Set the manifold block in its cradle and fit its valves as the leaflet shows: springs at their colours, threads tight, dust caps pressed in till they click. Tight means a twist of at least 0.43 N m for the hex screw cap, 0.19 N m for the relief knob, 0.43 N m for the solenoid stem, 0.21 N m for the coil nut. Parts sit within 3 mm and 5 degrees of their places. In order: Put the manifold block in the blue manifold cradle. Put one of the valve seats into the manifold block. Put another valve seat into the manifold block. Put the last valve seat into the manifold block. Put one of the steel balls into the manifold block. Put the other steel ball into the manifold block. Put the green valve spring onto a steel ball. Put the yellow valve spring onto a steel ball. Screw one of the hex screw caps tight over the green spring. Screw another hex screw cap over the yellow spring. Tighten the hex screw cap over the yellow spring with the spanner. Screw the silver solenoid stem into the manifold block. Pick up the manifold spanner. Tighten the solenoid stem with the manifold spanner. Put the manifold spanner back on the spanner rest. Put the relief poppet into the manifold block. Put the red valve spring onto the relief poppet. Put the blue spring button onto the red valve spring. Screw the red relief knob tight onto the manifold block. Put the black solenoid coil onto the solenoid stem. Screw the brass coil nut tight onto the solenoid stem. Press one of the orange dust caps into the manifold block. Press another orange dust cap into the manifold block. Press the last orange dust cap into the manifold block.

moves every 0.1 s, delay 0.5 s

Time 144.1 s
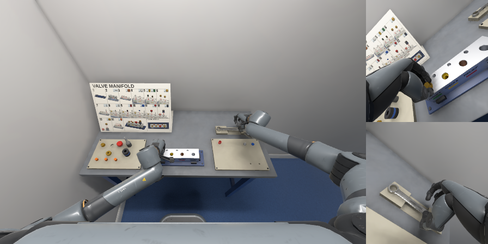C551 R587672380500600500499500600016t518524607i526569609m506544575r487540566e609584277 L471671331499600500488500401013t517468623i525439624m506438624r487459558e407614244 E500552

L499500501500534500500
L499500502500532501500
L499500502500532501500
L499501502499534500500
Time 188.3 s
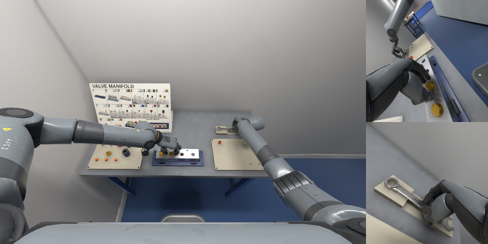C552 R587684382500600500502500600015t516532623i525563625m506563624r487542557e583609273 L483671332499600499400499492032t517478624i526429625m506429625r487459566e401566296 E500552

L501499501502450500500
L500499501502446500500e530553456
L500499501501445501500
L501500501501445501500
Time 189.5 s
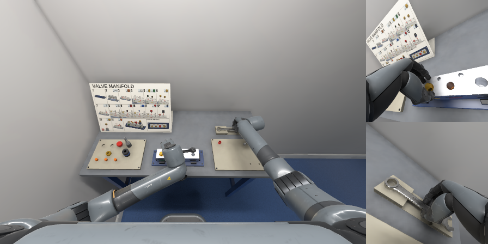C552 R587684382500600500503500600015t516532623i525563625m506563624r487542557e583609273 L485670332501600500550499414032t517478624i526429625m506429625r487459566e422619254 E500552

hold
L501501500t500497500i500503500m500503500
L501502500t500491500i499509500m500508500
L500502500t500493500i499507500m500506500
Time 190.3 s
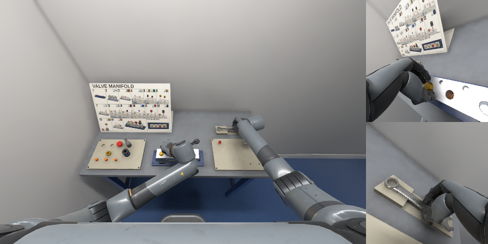C552 R587684382500600500503500600015t516532623i525563625m506563624r487542557e583609273 L485670331500600500572500431031t517477624i526430625m506430625r487459566e435622254 E500552

L499500500500503500500t501493498i500503499r500500497
L499499500500522500500m500504499
L500499500500543500500r500500497e450489499
L499500499500553499500t500492498
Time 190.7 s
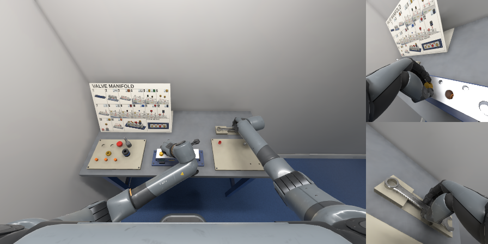C552 R587684382500600500503500600015t516532623i525563625m506563624r487542557e583609273 L485671331500600500572500431016t517469623i525437624m506436624r487459565e436622254 E500552

Rt503515495i499491497r500501499 L498500499500555499500t500491498i500502500m500505498r500499497e440474507
L498500499500554500500t499491497i500502499
L498500500500554500500m500505498r500499498e451461522
L498500501500555500500r500499498
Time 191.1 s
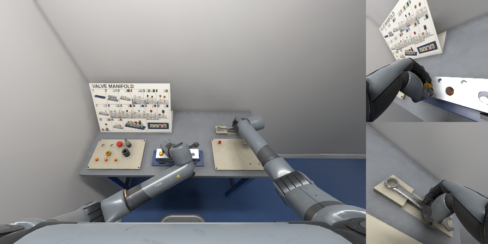C552 R587684383500600500502500600015t516532623i525563625m506563624r487542557e583609273 L485671331499600500556500417013t518468623i525439624m506437624r487459561e431621254 E500552

L498500501499554499500i500501500
L498500501499549499500t498491497
L499500502500544499500e493443552
L499500502500537500500
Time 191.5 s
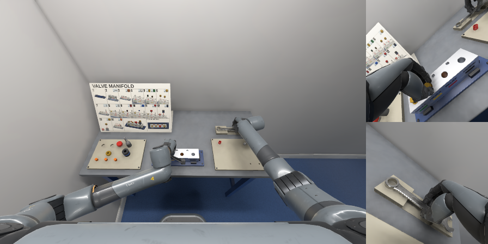C552 R587683383500600500503500600015t517532623i525563624m506563624r486543556e583609273 L485671331499600500479500402011t519466623i525441623m506437624r487458558e407611257 E500552

L499500502500528500500
L500500502500522500500
L499500503500520500500e523460537
L499500504500520501500e521473527
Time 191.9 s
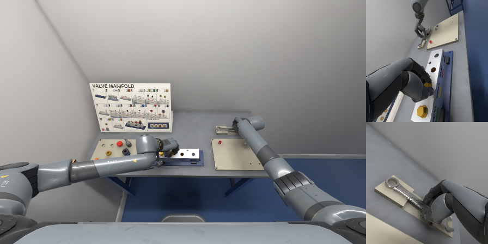C552 R588683383500600500503500600015t517532623i525563624m506563624r486543556e584609273 L485671330500600500417500444011t518467622i525441623m506438624r486457556e394591273 E500552

L499500504500520501500e512495511
L500501503500527501500t497492498i500502500e506521498
L500500503500536500500e510530497
L499500503499542500500
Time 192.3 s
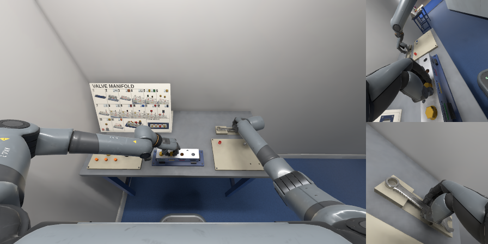C551 R587683383500600500503500600015t517532623i525563624m506563624r486543556e583609273 L484671331500600500402501482011t518467622i525441623m506438624r486457556e397571292 E500552

L500501504499548500500
L501501503500553501500t498491498i500503499m500507498
Rt501516496 L502501503500555501500e547506520
L502501502500555501500
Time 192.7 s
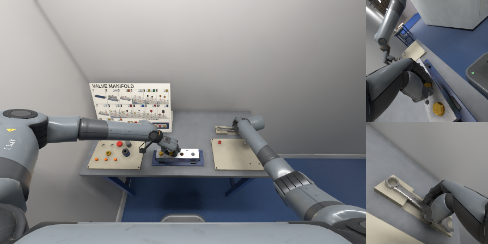C551 R587683383500600500503500600015t517532623i525563624m506563624r486543556e583609273 L483671331499600501401499512011t518467622i525441623m506437624r486457556e402568298 E500552

L503501501500555500500e546501514
L503501500500555500500
L503501500500554501500e538497508
L504501499501554501500
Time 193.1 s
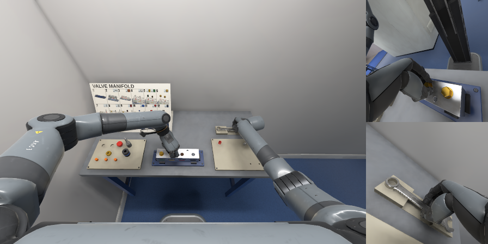C552 R587684383500600500503500600015t517532623i525563624m506563624r486543556e583609273 L483671331500600500439500579010t517466623i525441624m506437624r486457556e414576301 E500552

L504501498501555501500
L504501498500549501500e518492504
L503501497500528501500e510494503
hold
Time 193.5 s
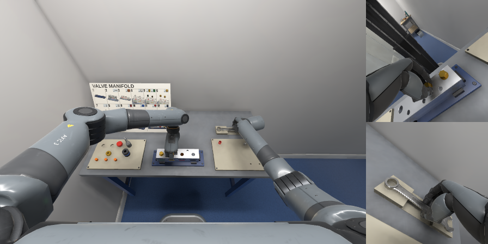C552 R588683382500600500503500600015t517531624i525563624m506563624r486543556e584609272 L483671332501600500505500600010t517466623i525441624m506437625r486457556e433576307 E500552

L502501497500502500500
hold
hold
L502499496t498494498i500502499m500505498
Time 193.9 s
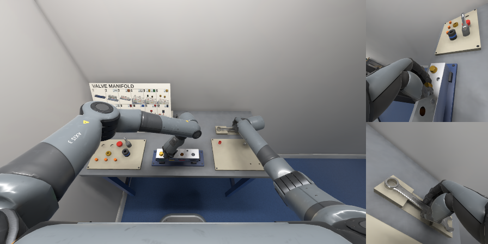C552 R587683382500600500503500600015t517531624i525563624m506563624r486543556e583609272 L484671332500600500577500564010t517466623i525441624m506437625r486457556e442573310 E500552

L502497496t500499500i500501500m500501500
Lt500501500i500499500m500499500
Lt500501500i500498500m500498500
Lt500502500i500498500m500498500
L500499499500496500500t500502500i500498500m500497500
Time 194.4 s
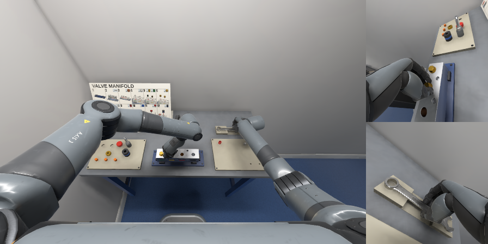C552 R588683382500600500503500600015t517531624i525563624m506563624r486543556e584609272 L484671332500600500579500561010t517466623i525441624m506437625r486457556e443573310 E500552

L499500500500477500500t499507500i501493501m500494500r500501503
L499500500500457500500t499508500i501490501r500502506
L498500500500448499500i501494500r500502506e482507496
L498500500500446499500r500501506
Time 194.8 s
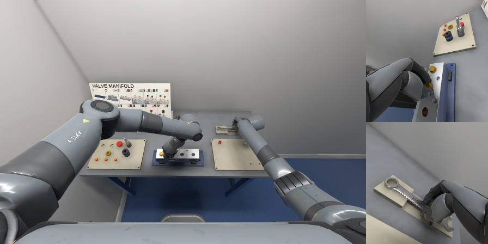C552 R587683382500600500503500600015t517531624i525563624m506563624r486543556e584609272 L484670332500600500579500561014t518468624i525439624m506436625r486457556e443572310 E500552

L498500500499446499500r500500505e468503493
L499501499499446499500
L499500500500445499500e458499489
L499499500500445499500
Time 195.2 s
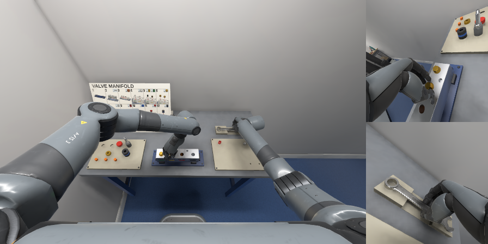C552 R587683383500600500503500600015t517531624i525563624m506563624r486543556e583609273 L484670332500600501563500578024t517473624i525434624m506431625r487458558e440575309 E500552

L500499499500446499500
L500500498500447499500e458492480
L500500499500451499500
L501500499500457499500e474482489
